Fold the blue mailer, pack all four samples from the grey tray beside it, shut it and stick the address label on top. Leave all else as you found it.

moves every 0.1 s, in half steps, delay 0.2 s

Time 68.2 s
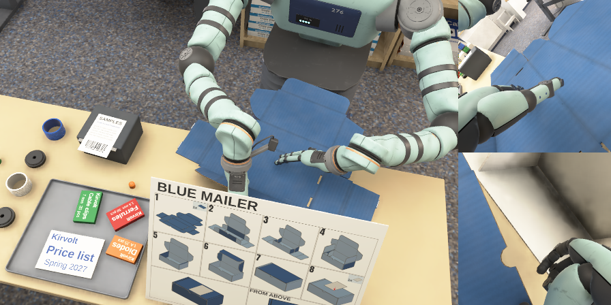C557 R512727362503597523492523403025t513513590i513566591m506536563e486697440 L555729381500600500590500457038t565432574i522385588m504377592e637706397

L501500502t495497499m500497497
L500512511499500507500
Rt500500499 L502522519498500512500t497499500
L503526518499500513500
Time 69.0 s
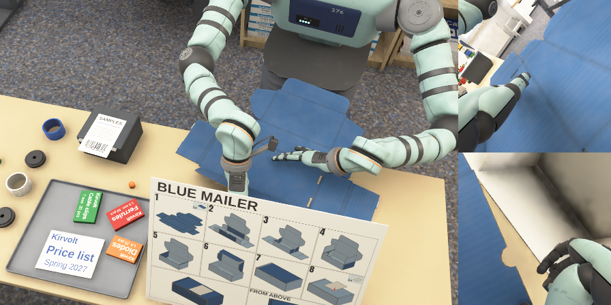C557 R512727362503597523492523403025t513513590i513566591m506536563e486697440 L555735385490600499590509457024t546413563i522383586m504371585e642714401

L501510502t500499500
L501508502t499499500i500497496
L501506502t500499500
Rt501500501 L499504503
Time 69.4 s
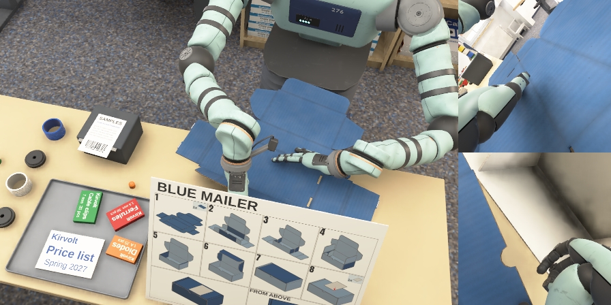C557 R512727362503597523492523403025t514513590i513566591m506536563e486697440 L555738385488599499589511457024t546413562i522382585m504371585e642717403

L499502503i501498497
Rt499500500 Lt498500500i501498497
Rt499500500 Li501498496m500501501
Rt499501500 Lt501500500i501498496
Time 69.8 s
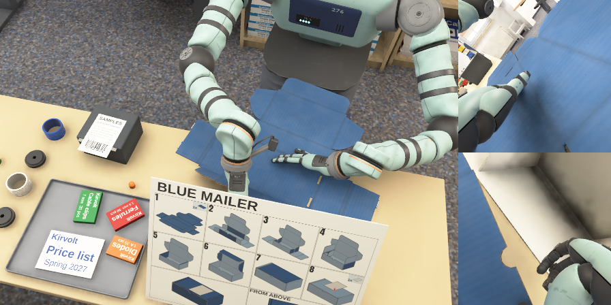C557 R513727362503597523492523403026t514513591i513566591m506536563e486697440 L555739385487599500589511457024t547412562i522381583m504370585e642718404

Li501498496
Li501498496m500502502
R499496503500504500500 L498498496i501499496
R501496502500508500500 L496498491
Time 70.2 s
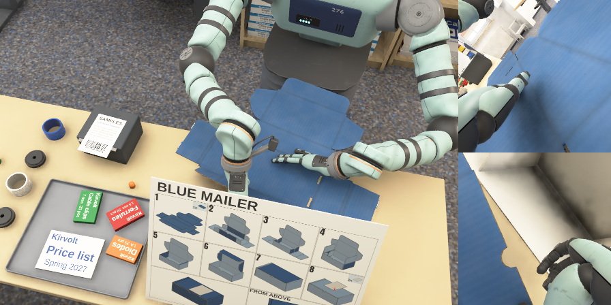C557 R513727362503597523492523403025t514513591i513566591m506536563e486697440 L555740385487599500589511457025t547413562i522380582m504370584e642718404

R501496502500508500500 L495496489i500500498m500502503
R502498504500508500500 L495496489i499501502m499502503
R502498504500510500500 L496496491
R502498504500510500500 L496496491
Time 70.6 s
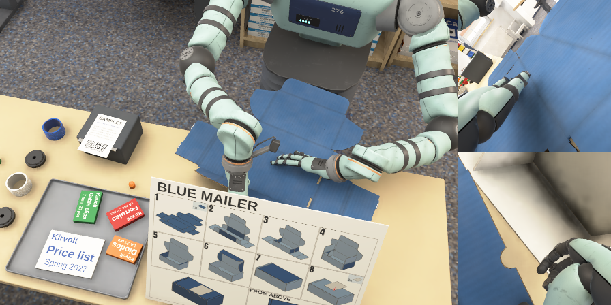C557 R513727362504597523487523404025t513513591i513566591m506536563e486696439 L554739382488599500589511456025t547413562i523379579m505370585e641717403

R499496503500508500500 L496496491i500499500
R499496503500508500500 L495496493m498502502
hold
Lm498502502
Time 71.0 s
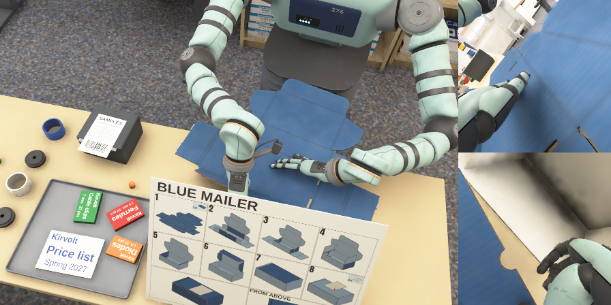C557 R513727362506597523480524405025t513513591i513566591m506536563e487696439 L554739380488599500589511456025t547413562i522379581m505371585e639716402

L501498502i500501500
hold
hold
hold
R502496504
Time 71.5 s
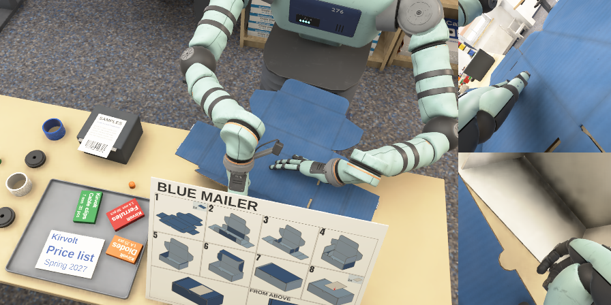C557 R513727362506597523479524405025t513513591i513566591m506536563e487696439 L553739380488599500589511456024t547413562i522380582m504371586e639716402

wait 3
L499494503
L501492506
L505496513
L507500517m501500500
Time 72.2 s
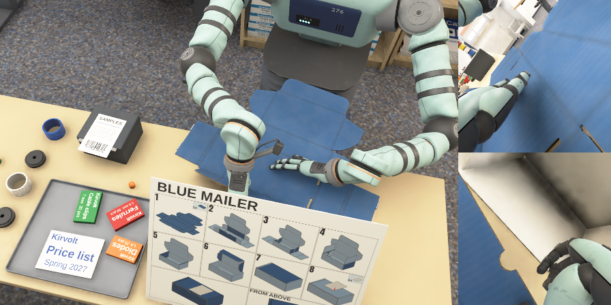C557 R513727362506597523479524405025t513513591i513566591m506536563e487696439 L553739380488599500589511456024t547413562i522380581m503372586e638716402

L507500517m501499499
R500496504 L505500513m502499499
L503502507
L501504506
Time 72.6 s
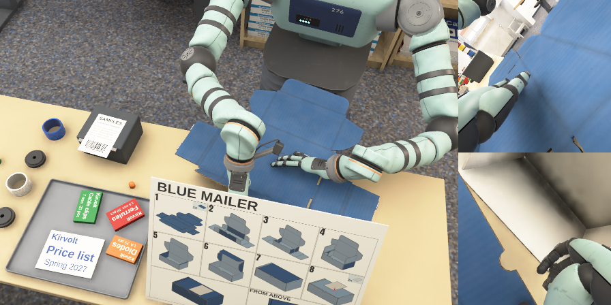C557 R513727362506597523479524405025t513513591i513566591m506536563e487696439 L555739383488599499589511457024t547413562i522380581m502371586e641717403

L500504504
L500506504i500501501m502502502
L499510503i500499500
L499512503m502503504
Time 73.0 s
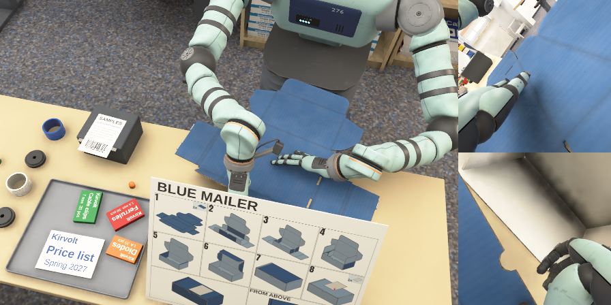C557 R513727362506597523479524405025t513513591i513566591m506536563e487696439 L555740384488599500589511457025t547413562i522379581m503369583e641718403

Li501501502m502503504
L499506503i501503503
Li501504504m503505506
Lm503505507
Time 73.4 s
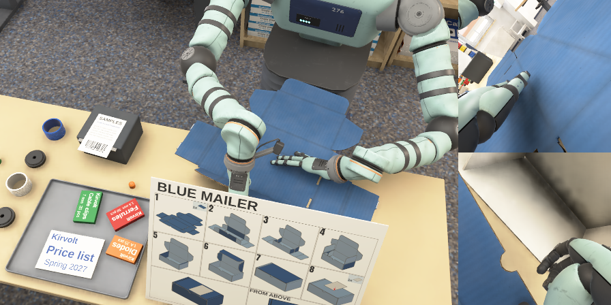C557 R514727362506597523479524405025t513513591i513566591m506536563e487696439 L555741384486599500589513457028t547412562i522377578m503367581e642719404

Lm503506507
L499504498i500502503m503508509
L497504493
L496506491i500503504
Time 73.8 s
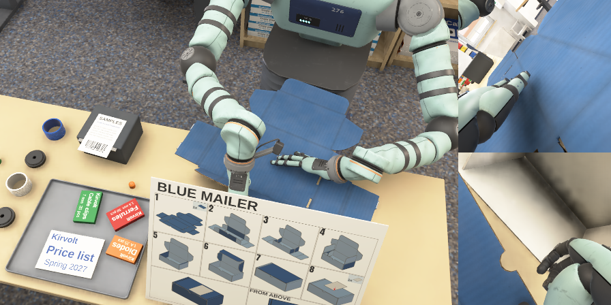C557 R513727362506597523479524405025t513513591i513566591m506536563e487696439 L555741384486599500589513457027t547412562i523378579m503368582e642719404

L494506492i499504505m500508509
L493506490m499509510
L495506489i497505505
L497506488m497510511
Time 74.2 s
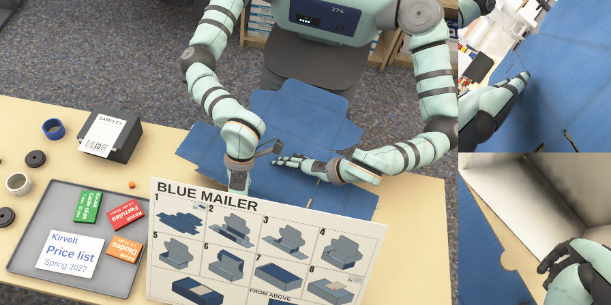C557 R513727362506597523479523405025t513513591i513566591m506536563e487696439 L554741382486599500589513456027t547412562i525378579m508368582e640718404

L498506490i497505506
L499506492i497505505m494511511
Li497505506m496511512
Lm495511511
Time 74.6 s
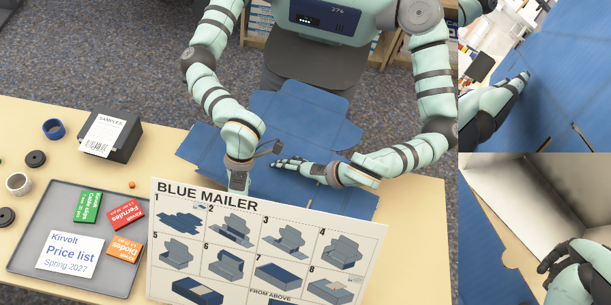C557 R513727362506597523479524405025t513513591i513566591m506536563e487696439 L553741380485599501589514456026t547412562i524379580m509369583e638718403

Li497505506m495511511
R499498503 L502508499i497505505m494512512
R496498517500504500500 L505510507497490493500m494512512
R491498530500506500500 L508510514497484493500m493512512
R491498534500506500500 L509510516497482493500i499504505m493512512
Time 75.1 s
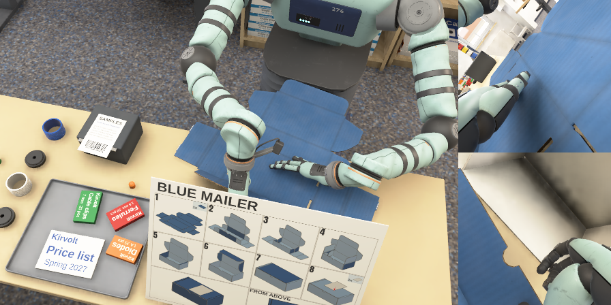C557 R513727362506597523479523405025t513513591i513566591m506536563e487696439 L553740380485599501589514456025t547412562i522380582m507370584e638718403

R494498533500506500500 L505510513499482492500i501504505m494513513
R496498528500506500500 L506510508499482492500i501504505
R500498526500504500500m499500500 L504510505497484493500i502503504
R504494524498502501500 Lm496514513
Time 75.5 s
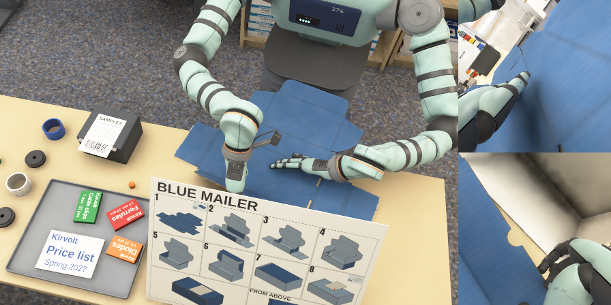C557 R512727369507597521475522406025t513513591i513566591m506537562e481699443 L554741383485599499593514466025t547412562i519380582m503370584e643719405

R505490522496502500500 L501510497499496492500i503504504
R507490521496502500500
R509490520496500502500i500498500 Li504504504
R510492519494500502500 Li504504503
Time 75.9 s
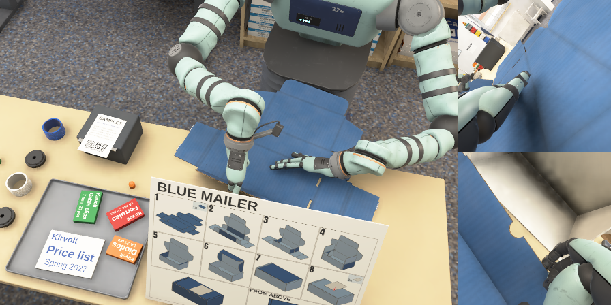C557 R513725373507598518472520406025t513514591i513567591m505537563e477700445 L555741383484599498595514472025t547412562i520379582m503370584e645720406

R511494521494500501500 Li504504504
R512494523496500500500i500497500m501500500
R510496524496500502500 Li503504504m495514513
R509498522496500502500 Li504504504m495515513
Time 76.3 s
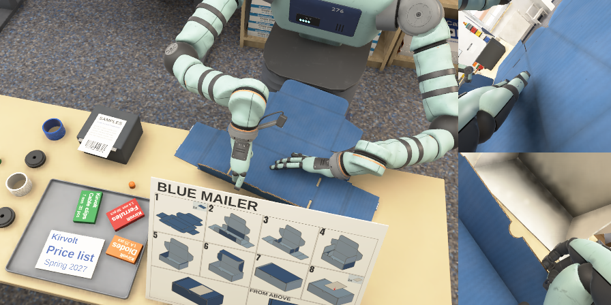C557 R515724377506599514472515405025t513514591i513567591m505537562e475701447 L555741383484599498595515472025t547412562i521380581m504370584e645720406

R511500521496500500500
R509500522496500502500
R509500522496500502500 Lm495515514
R509504520i500497500
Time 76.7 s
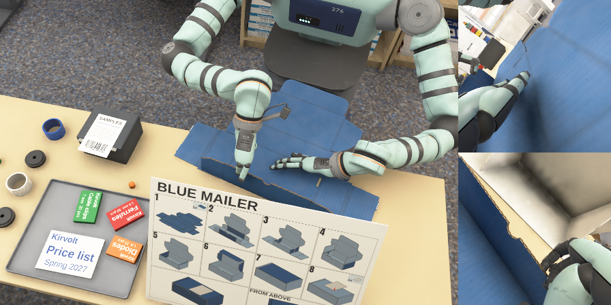C557 R517724382505599510472511405025t513514591i513566591m506537562e473702449 L554741383484599498595515472025t547412562i522380582m504370585e645720406

R509506522e501514506 Lm495516514
R509508522
R510510518502500499500
R509510516504500498500
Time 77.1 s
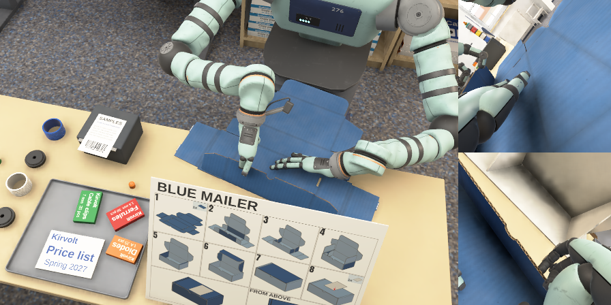C557 R519724386504600508472509405025t513514591i513567592m506537562e472704451 L554741383484599498595515472025t547412562i522380582m504370585e645720406

R509510516506500499500i501495499
R508510514506500499500 Lm495516514
R508510514506498498500
R508514514507498497500i501493499
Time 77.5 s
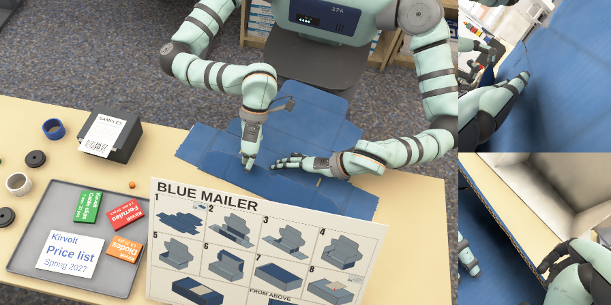C557 R521727390504599510471511405026t513514591i513567592m506537562e471705451 L554740383484599498595515472024t547412562i523380582m504371585e645720406

R508516514510500498500i501491499
R510518513510500498500i502489499
R510520513509498496500i502488500 Lm494517514
R510522513509498496500i502487500
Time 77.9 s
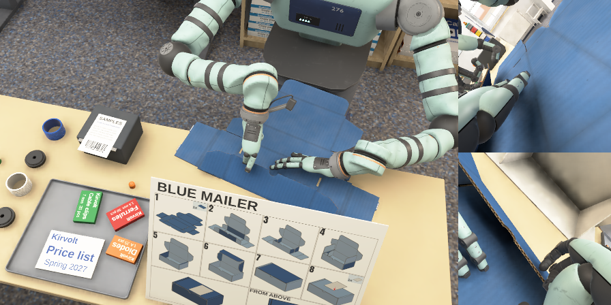C557 R522728392505599513471514405027t513514591i513571590m506537562e471705452 L554740383484599498595515472024t547412562i523380582m504371585e645720406

R510522513512498497500i502486501 Lm493516514
R510526513512498497500i502485502 Li501503503m493517514
R509526511512498497500i501486503 L499512498i500502503m493517514
R509528511 Li499502503m492516514
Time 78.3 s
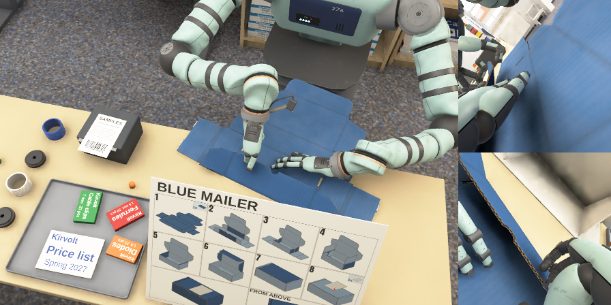C557 R522729393507598516471518406026t513514591i513569588m506537562e471705451 L555740384484599498595515471023t547412562i525381582m505372586e645720406

Ri501485504 Li499501502
Ri501485504 Li498501502
Ri501485505 Lm492515513
R510524513i501484505 Li498501501
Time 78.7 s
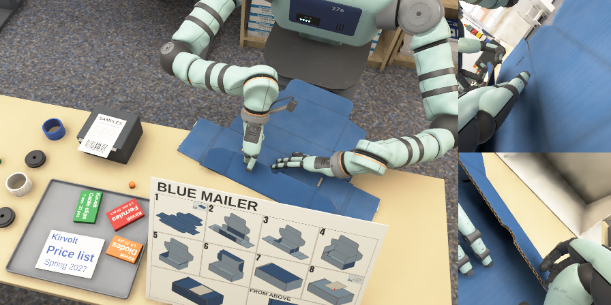C557 R522729393507598518471519406026t513514591i513568588m506537562e471705451 L555740384483599498595515471024t547412562i525380583m504372586e645720406

R508514514506496499500 Li498501501
R507504512502496499500 Li498500500
R505498507498496501500i502483502 Li497501501
R503494503498496501500 Li497501501m492515513
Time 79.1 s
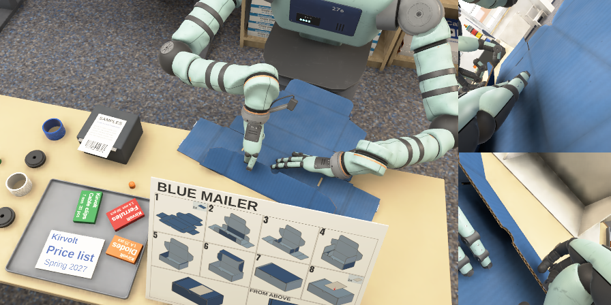C557 R522728393507598517471518406026t513514591i513568591m506537562e471704451 L555740384483599498594515471024t547412562i524380582m504371586e645721406

R500490494496498502500i503483497 Li498501501
R495488487496498502500i502486496
R490488482496500502500i502492496
R487488479496500502500i501495496
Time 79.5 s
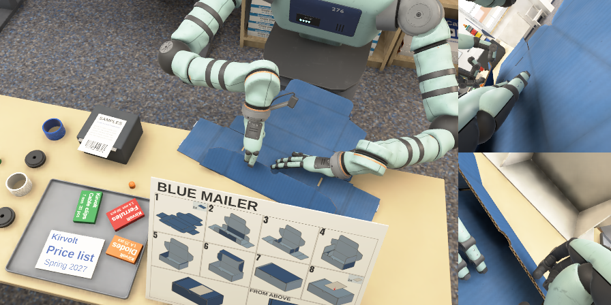C557 R522726391505599512472513405021t513514591i514559595m506537562e471703451 L555740384483599497594515471024t547412562i522380582m504371586e645721406

R489490479i501499496e509506496
R489492479i500501497
R488496477i500503498 Lm493515512
R485498476502500499500i499505499
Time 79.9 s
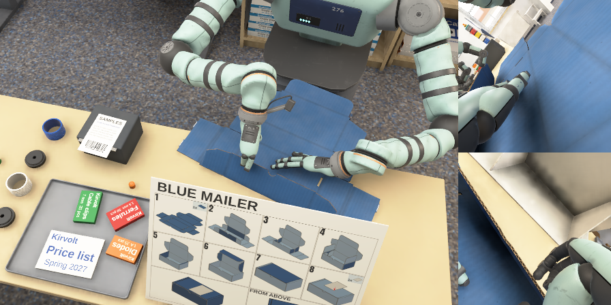C557 R520724387504599511472511405020t513514591i515556591m506537562e472703450 L555740384484599497595515471024t547412562i522380582m503371586e645720406

R485500476504500498500i499506500 Li500501500
R484502477506500498500i499505500
R485504476506500498500i499504501 Li501501500m494515513
R488506477506500498500i500503501 Li501502502
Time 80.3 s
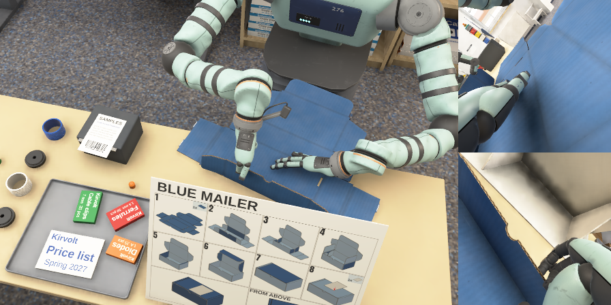C557 R517723381505599513472514405023t513514591i514562590m506537562e473702449 L555740384484599497595515471024t547412562i522380581m503372586e645720406

R487508479506500498500i500502501 Li501502501
R487512479506500498500m499500501 Li501501501m495515513
R487514479508500499500
R488516481508500499500m499500502 Lm496515513
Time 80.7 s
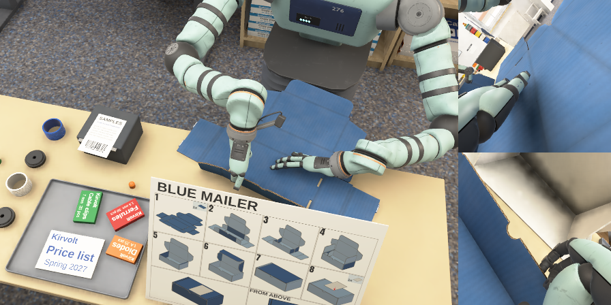C557 R514724376507598517472519406024t513514591i514565591m506536561e475701447 L555740384484599497595515471024t547412562i522381581m502371586e645720406

R493512488 Li501501502
Rm500500503
hold
Lm496515514
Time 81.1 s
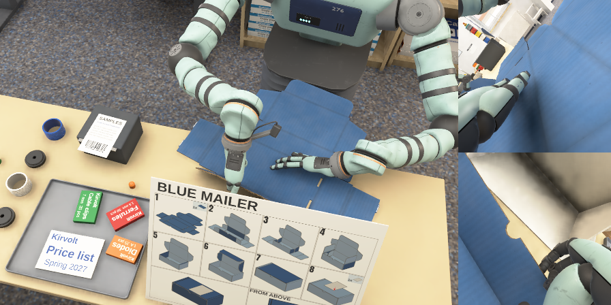C557 R512726373507597521472523407024t513514591i514565591m505536561e478700445 L555740384484599497595515471024t547412562i523380581m503371585e645720406

R501504502502500499500
R500498500 L499502498
R499490498 L498496496i500501502m497515513
R498482501498500501500m501500501 L496496491498506490500i500500501
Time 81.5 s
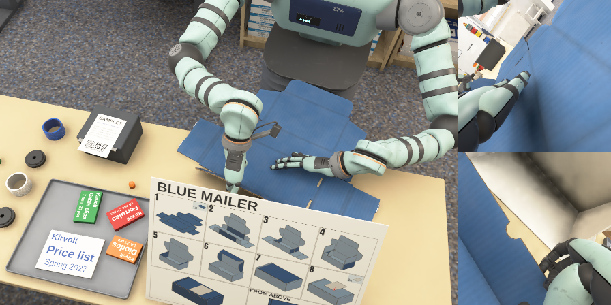C557 R512725373508597522472523407024t513514591i514565591m505536563e478700445 L555740384484599497595515472024t547412562i523380582m503371586e645720406

R500474504494500501500m500500499 L492500486499514492500i500499499m498514511
R501466506492500501500 L480502478499520492500m498512510
R498462505493500503500 L469504468498524490500i500498498m497511509
R495464504493500503500 L462506462498526490500i500498497m497509508
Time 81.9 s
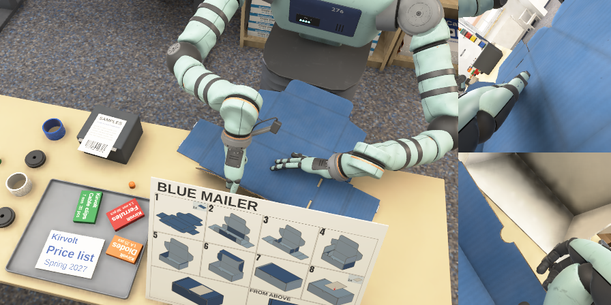C557 R512721373507598519472520406024t513514591i514565591m505536563e477698445 L553739381485599498592513464022t547412562i523381583m503376590e642718404

R494466507492500501500 L462506462498526490500
R494470507492500501500 L467506468498526490500m497509507
R494476507494500500500 L473506477496524491500m497509508
R494482507496500500500 L484506487495514493500m497508507
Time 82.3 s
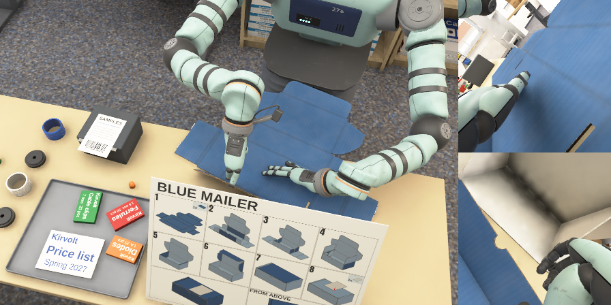C557 R511714374505599513472514405024t513514591i514565591m505536563e475695445 L546738373487599501583511445022t547412562i523381584m503375590e628712399

R494486507495500498500 L495508498495506493500m497505505
R493488509496500495500 Lm498505504
R492488512498500494500 L499508503
R491490515497500493500 L498510501m499505504
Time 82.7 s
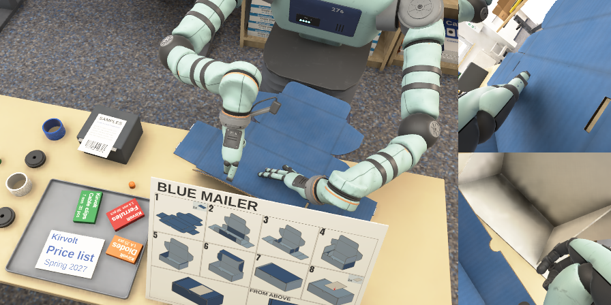C557 R510711375506599509472510405024t513514591i514565591m505536563e473694446 L544738371488599502577510437022t547412562i523381584m502374589e619708398

R489492515495502493500 L499510503
R490494517496502495500 L499510503
R492494517498500494500 L499512503m500506506
R491494519498500494500 L499514503
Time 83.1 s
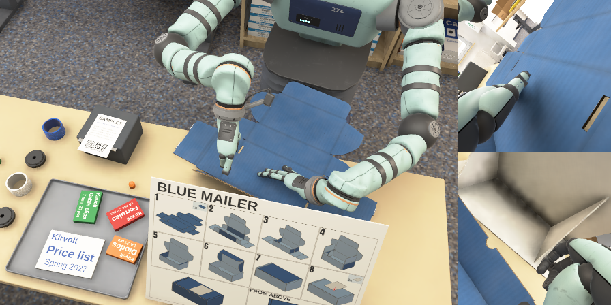C557 R508709377511599505472508404024t513514591i514565591m505536563e469695449 L544739371488599502577510437023t547412562i522381583m502372587e619709398

R490494522496500495500e487516516 L499516503i500499497m501507507
R489496524496500495500 L497516503
R488498523498500494500 L497518503i500499498
Li500502501m502508508
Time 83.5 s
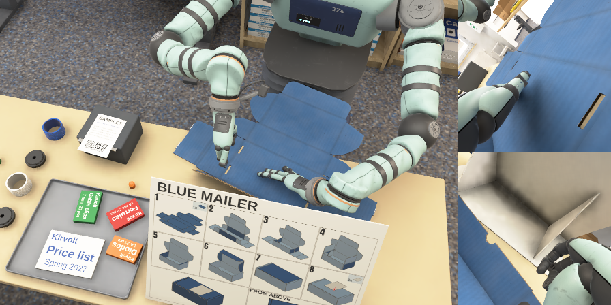C557 R506708381514599502472506404024t513514591i514565591m505536563e466697453 L544740371487599502577511437025t547412562i522379582m502371585e619709398

R497498503 Li500503501m502508509
Li500501498
Li500502499
Li500501499m502509510
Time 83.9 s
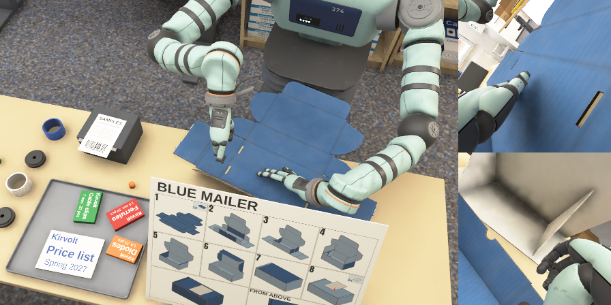C557 R505708384516599502472506404024t513514591i514565591m505536563e464698455 L544741371487599503577512438026t547412562i522378580m502369583e619710398

Li500501501
R498498501 L499510503m502510512
Li500501502
Li500502503m503512513
R498498501 Lm502514515
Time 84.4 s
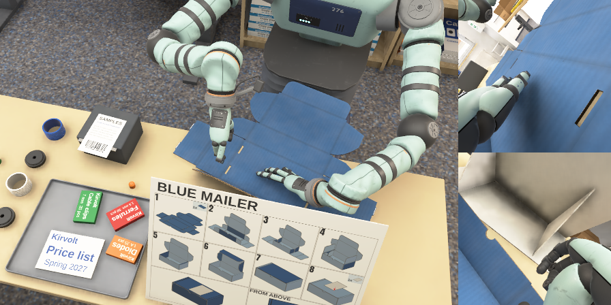C557 R505708383516599502472506404024t513514591i514565591m505536563e464698455 L544741371487599503577512438027t547412562i523378577m503368581e619710398

Li500502504
Li500502504m502514515
Rt500499501i500501502 Lm503515515
Rt500496506i500506508m500501509
Rt502488512i501515513m499509527 Li500503503m503515515
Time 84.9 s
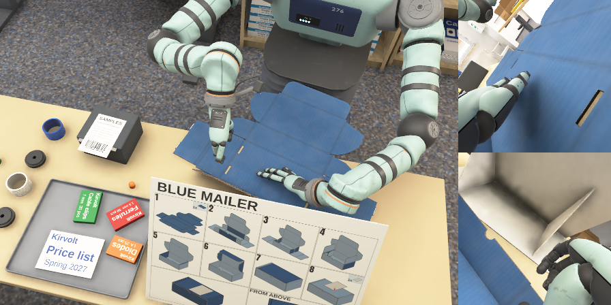C557 R505708383516599502472506404024t513514591i514565591m505536563e464698455 L544741371487599503577512438027t547412562i523378579m503368582e619710398

Rt500481511i503518510m499533539 Li500503504
Rt501481506i504513505m499550531 Lm502515514
Rt500489501m500537514 Li499503504m502516514
Rt499495499i502503499m500522501
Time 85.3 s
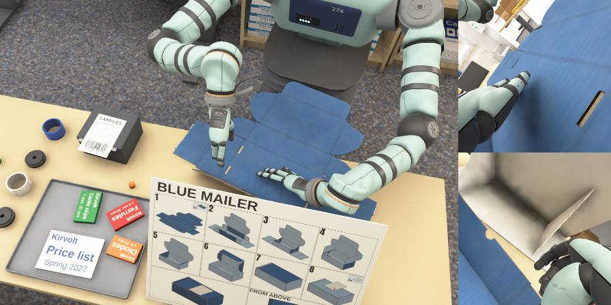C557 R505708383516599502472506404041t515506600i514578603m504540583e464698455 L544740371487599503577512438026t547412562i523379580m504369583e619710398

Rm500510499 Lm503516515
Lm503515514
R498498505497500499500t499506501i500496501m500496500
R478498535491500489500t499513501i500488501m500489500 Li499503504m503516515
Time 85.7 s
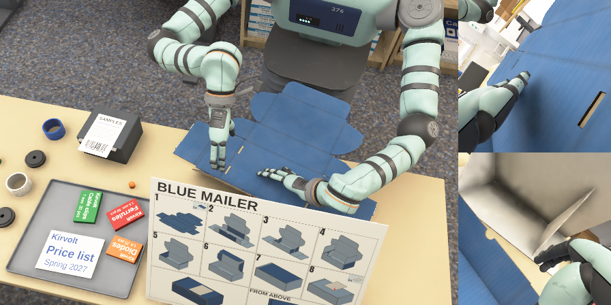C557 R505708383516599502472506404080t514490603i518588604m504587605e464698455 L544740371487599503577512438025t547412562i523379581m503370584e619710398

R454500572482500479500t500517501i500484501m500487500
R446502588478500474500t500514500i500487500m500488500e444556613
R451506588478500474500t500505500i500497500m500498500 Li499502503m502517516
R460508584478500474500t501517499i500489500m500493500 Li499502503m503517516
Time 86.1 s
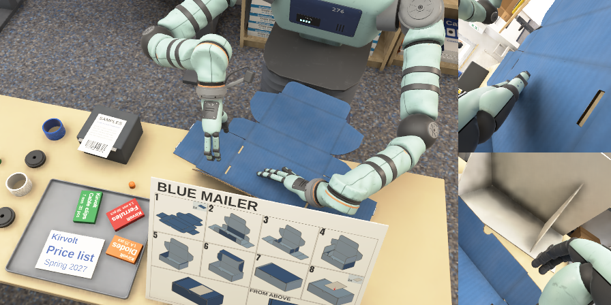C557 R501708391524597494472501404063t513502604i518577605m504579605e457703466 L544740371486599503577513438026t547412562i523379581m504370583e619710398

R466506579478498474500t500503500i500496500m500496500e491562617 Li499503504m503518516
R471506575478498474500i500498500m500495500
R475508574480500474500e525570605 Li500503503
R484510565480500474500 Li500503503
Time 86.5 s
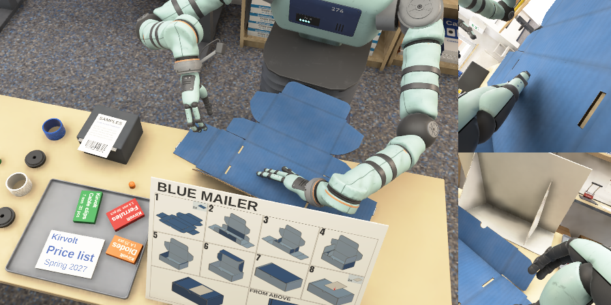C557 R492709408542588478472490405040t513515604i518566605m504570605e450716492 L544740371486599503577513438025t547412562i522379581m504370584e619710398

R493512555478500474500 Li500502502m503518516
R501512548478496479500
R507514543475494482500 Li500502501
R510516539471492484500e584564549 Li500502501
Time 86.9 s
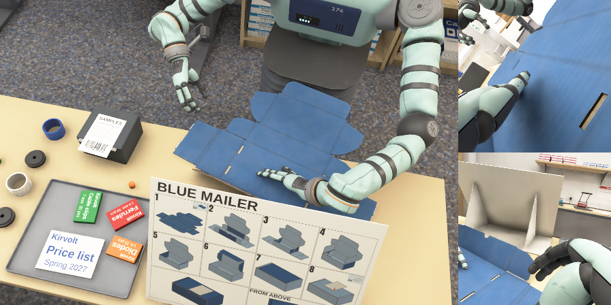C557 R489711422558574464469480407044t513511604i518568605m504569605e458731514 L543740371486599503577513438024t547412562i522380583m504371585e619710398

R511516537470490486500 Li500502500
R516518532471490488500
R519522529471490488500 Li500502500
R521524528471488488500e590534523 Lm503518515
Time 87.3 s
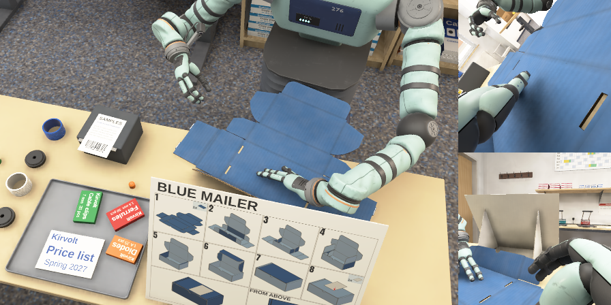C557 R491714431568557454471464411044t513511604i518568605m504569605e475744526 L543740371486599503577513438025t547412562i522380582m504371585e619710398

R522526527471488488500 Li500500499
R524530525471488488500
R525532522469488489500e566514513 Li500502502
R528534519470488491500e552506515 Li500502503m503519516
